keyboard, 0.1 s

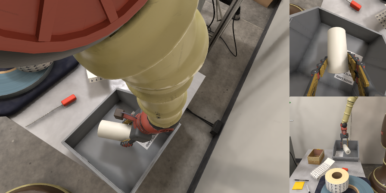R 10 654 200, -29 95 11, 19 -6 98, 61. Camera 1200, 10 87 48, 99 -11 0

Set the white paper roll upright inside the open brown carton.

> d2 r17 w5 i1 q2 l3 x13
